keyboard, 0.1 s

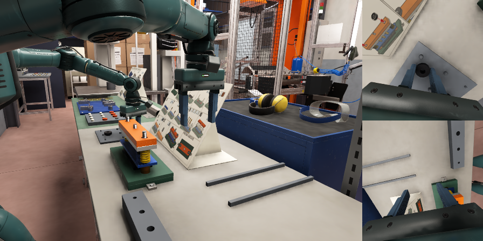R 44 140 550, 0 100 0, -90 0 -44, 67. L -205 313 991, 0 100 0, -66 0 -75, 33. Base. Camera 337, 0 25 97, 100 -1 0

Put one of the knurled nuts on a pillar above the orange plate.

L> r4 x13
